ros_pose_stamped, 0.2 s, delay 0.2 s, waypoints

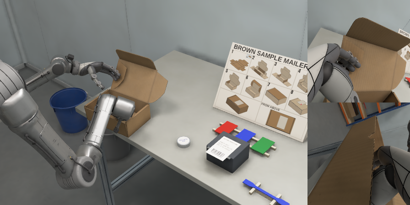R 606 -74 819, 56 11 -82, -5 99 9, 53, tips 13 17 134, 25 86 135, 7 86 135, -12 86 131. L 647 45 953, 12 -86 -50, -99 -14 0, 86, tips 10 0 134, 25 -102 136, 6 -102 135, -11 -99 131. Base. Camera -249 -1177 1846, 56 60 -57, 69 -72 -8
right_pose: {position: {x: 0.6056, y: -0.0737, z: 0.8193}, orientation: {x: -0.011, y: 0.954, z: 0.052, w: 0.295}}
right_gripper: {position: 0.0532}
right_thumb: {thumb_x: 0.0130, thumb_y: 0.0167, thumb_z: 0.1339}
right_index: {index_x: 0.0246, index_y: 0.0863, index_z: 0.1352}
right_middle: {middle_x: 0.0069, middle_y: 0.0859, middle_z: 0.1352}
right_ring: {ring_x: -0.0115, ring_y: 0.0863, ring_z: 0.1310}
left_pose: {position: {x: 0.6466, y: 0.0447, z: 0.9531}, orientation: {x: 0.652, y: -0.569, z: 0.377, w: 0.329}}
left_gripper: {position: 0.0859}
left_thumb: {thumb_x: 0.0103, thumb_y: 0.0000, thumb_z: 0.1340}
left_index: {index_x: 0.0248, index_y: -0.1020, index_z: 0.1357}
left_middle: {middle_x: 0.0064, middle_y: -0.1024, middle_z: 0.1353}
left_ring: {ring_x: -0.0110, ring_y: -0.0988, ring_z: 0.1314}
base: {forward: 0.0000, left: 0.0000, turn_left: 0.000}

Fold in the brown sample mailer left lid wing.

right_pose: {position: {x: 0.6051, y: -0.0749, z: 0.8095}, orientation: {x: -0.012, y: 0.956, z: 0.051, w: 0.289}}
right_gripper: {position: 0.0536}
right_thumb: {thumb_x: 0.0129, thumb_y: 0.0164, thumb_z: 0.1333}
right_index: {index_x: 0.0263, index_y: 0.0839, index_z: 0.1353}
right_middle: {middle_x: 0.0068, middle_y: 0.0853, middle_z: 0.1351}
right_ring: {ring_x: -0.0115, ring_y: 0.0858, ring_z: 0.1310}
left_pose: {position: {x: 0.5904, y: 0.0601, z: 0.9631}, orientation: {x: 0.648, y: -0.575, z: 0.375, w: 0.329}}
left_gripper: {position: 0.0855}
left_thumb: {thumb_x: 0.0105, thumb_y: -0.0006, thumb_z: 0.1339}
left_index: {index_x: 0.0247, index_y: -0.1020, index_z: 0.1357}
left_middle: {middle_x: 0.0066, middle_y: -0.1011, middle_z: 0.1353}
left_ring: {ring_x: -0.0120, ring_y: -0.1060, ring_z: 0.1304}
base: {forward: 0.0003, left: -0.0001, turn_left: 0.000}
